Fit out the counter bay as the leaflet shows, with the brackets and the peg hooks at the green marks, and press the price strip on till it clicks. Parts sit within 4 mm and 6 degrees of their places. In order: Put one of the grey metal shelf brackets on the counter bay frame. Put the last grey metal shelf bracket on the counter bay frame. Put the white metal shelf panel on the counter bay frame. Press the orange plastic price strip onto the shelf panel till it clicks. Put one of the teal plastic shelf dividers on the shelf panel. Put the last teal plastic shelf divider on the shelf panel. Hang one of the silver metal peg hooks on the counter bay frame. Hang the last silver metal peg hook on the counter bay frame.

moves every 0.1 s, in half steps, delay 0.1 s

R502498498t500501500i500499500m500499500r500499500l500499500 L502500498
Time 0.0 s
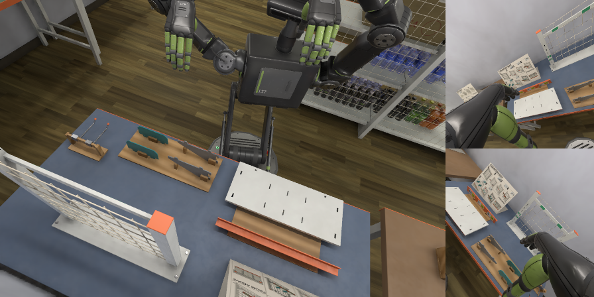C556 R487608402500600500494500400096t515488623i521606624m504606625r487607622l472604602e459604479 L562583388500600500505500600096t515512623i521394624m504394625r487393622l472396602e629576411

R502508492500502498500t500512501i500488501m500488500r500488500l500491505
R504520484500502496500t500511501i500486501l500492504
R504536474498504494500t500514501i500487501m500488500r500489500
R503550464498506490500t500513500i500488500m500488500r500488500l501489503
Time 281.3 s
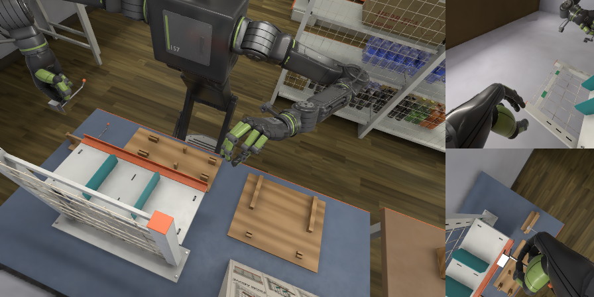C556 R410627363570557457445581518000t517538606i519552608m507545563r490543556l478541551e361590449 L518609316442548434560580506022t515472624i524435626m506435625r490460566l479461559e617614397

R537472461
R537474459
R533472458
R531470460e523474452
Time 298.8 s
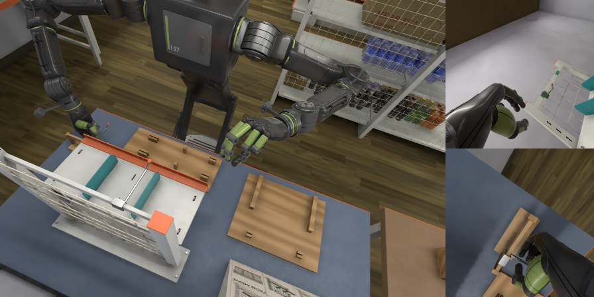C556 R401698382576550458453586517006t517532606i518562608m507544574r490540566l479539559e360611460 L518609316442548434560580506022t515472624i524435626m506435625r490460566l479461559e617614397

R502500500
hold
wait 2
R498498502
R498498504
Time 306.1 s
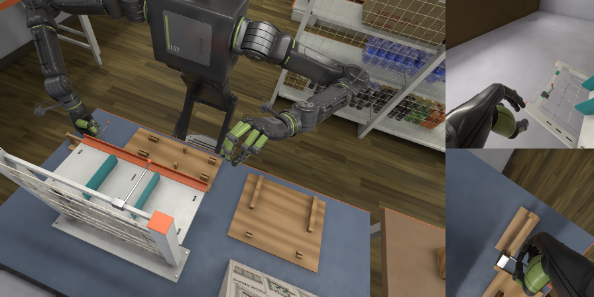C556 R402696382576550457453586517000t518537606i519552608m506545563r490543556l478542551e360610461 L518609316442548434560580506022t515472624i524435626m506435625r490460566l479461559e617614397

R500492502
R500492502
R500492502
R500490504
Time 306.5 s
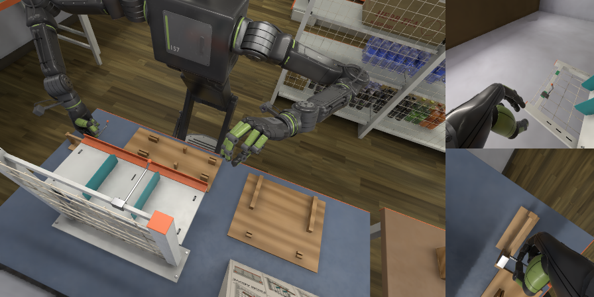C556 R402694382576550457453586517000t518537606i520552608m506545563r490543556l478542551e360610462 L518609316442548434560580506022t515472624i524435626m506435625r490460566l479461559e617614397

R502488504
R502486502
R502484502
R500482504
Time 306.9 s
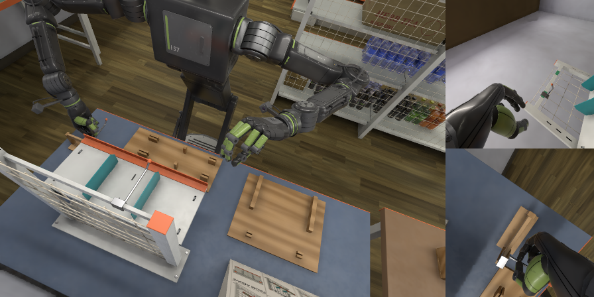C556 R402692382576550458453586517000t518537606i520552608m506545563r490543556l478542551e360609463 L518609316442548434560580506022t515472624i524435626m506435625r490460566l479461559e617614397

R500480504
R502480502
R502484502
R500488502t500504499i501495497
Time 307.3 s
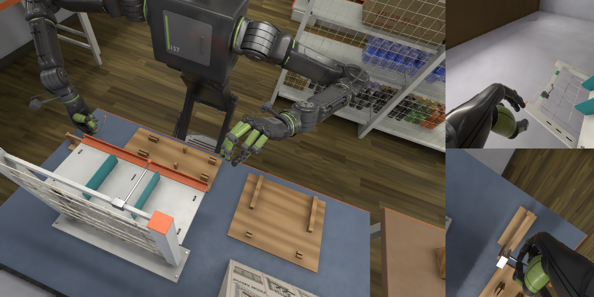C556 R402688383576550458453586517000t518537606i520552608m506545563r490543556l478542551e360608465 L518609316442548434560580506022t515472624i524435626m506435625r490460566l479461559e617614397

R500492502
hold
hold
R500488500
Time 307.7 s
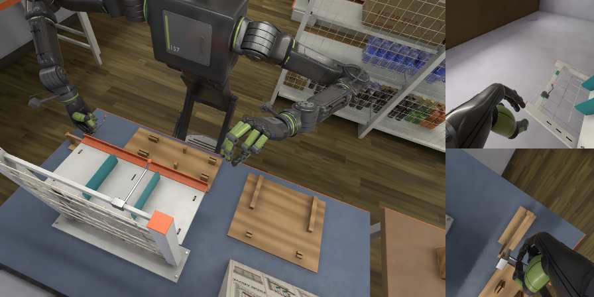C556 R402687383576550458453586517000t518537606i520552608m506545563r490543556l478542551e360608465 L518609316442548434560580506022t515472624i524435626m506435625r490460566l479461559e617614397

R500476500
R502462500
R504450500500502502500
R502442500
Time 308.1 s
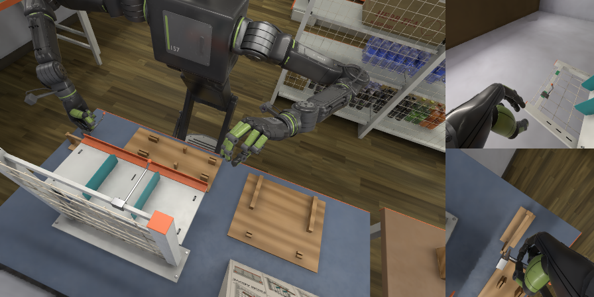C556 R402680382575550457452586517000t518537606i520552608m506545563r490543556l478542551e360606467 L518609316442548434560580506022t515472624i524435626m506435625r490460566l479461559e617614397

R500440502
R500440502500502500500
R500440500
R498438500500502500500
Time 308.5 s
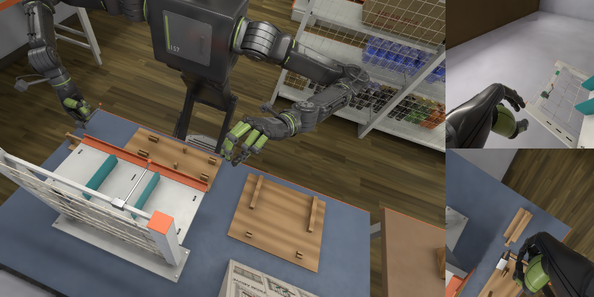C556 R402667382574551456452586518000t518537606i520552608m506545563r490543556l478542551e361604471 L518609316442548434560580506022t515472624i524435626m506435625r490460566l479461559e617614397

R496436500500502502500
R498438502
R500438504
R500438502500502500500
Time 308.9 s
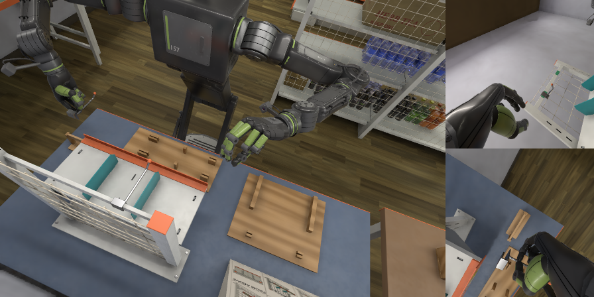C556 R401653382573552455451585519000t518537606i520552608m506545563r490543556l478542551e361602473 L518609316442548434559580506022t515472624i524435626m506435625r490460566l479461559e617614397

R500438500
R506444488e500486484
R512450474500500500500e497478466
R519456464e495482452
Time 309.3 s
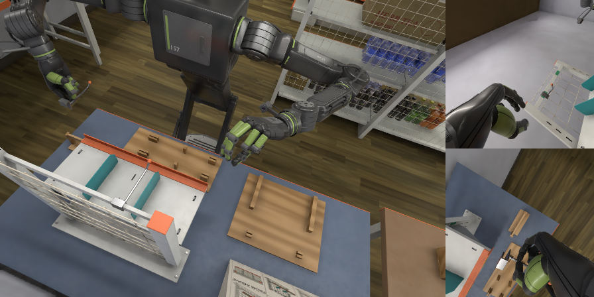C556 R403641379572552454451585520000t518537606i520552608m506545563r490543556l478542551e361598470 L518609316442548434560580506022t515472624i524435626m506435625r490460566l479461559e617614397

R525458460e495486450
R527462458e497486448
R527462456e501480442
R525460456
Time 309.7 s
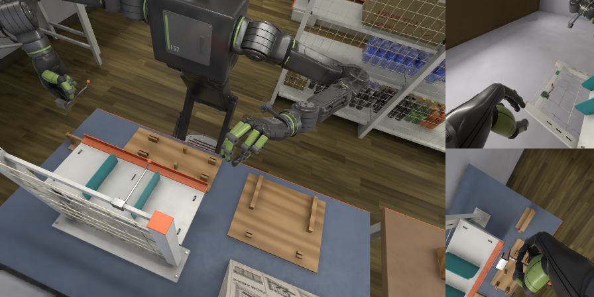C556 R408633370572552455451585520000t518537606i520552608m506545563r490543556l478542551e360595458 L518609316442548434560580506022t515472624i524435626m506435625r490460566l479461559e617614397

R525458456
R523460458498502500500
R521460460
R521458460
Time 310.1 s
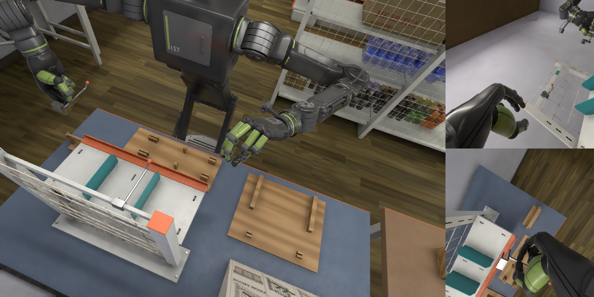C556 R413625360572552454451585520000t518537606i520552608m506545563r490543556l478542551e362590446 L518609316442548434560580506022t515472624i524435626m506435625r490460566l479461559e617614397

R521458458
R523464454
R525470452
R523480448
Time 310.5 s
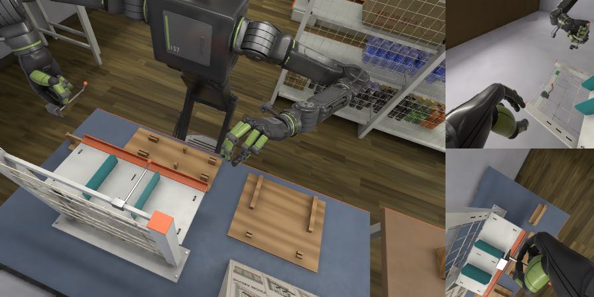C556 R417618351572552454451585520000t518537606i520552608m506545563r490543556l478542551e364587437 L518609316442548434560580506022t515472624i524435626m506435625r490460566l479461559e617614397

R523486444
R521490444
R521490446e529484448
R519490446
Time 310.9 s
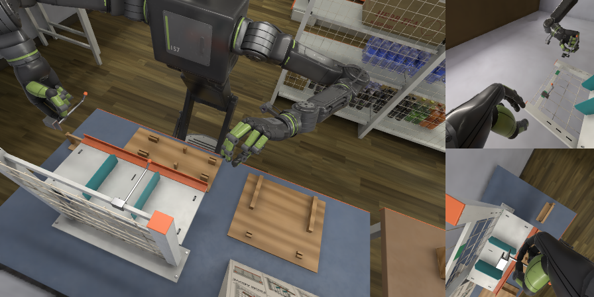C556 R423615337572552454451585520000t518537606i520552608m506545563r490543556l478542551e371583422 L518609316442548434559580506022t515472624i524435626m506435625r490460566l479461559e617614397

R519490446
R517492446
R513492444
R505494446
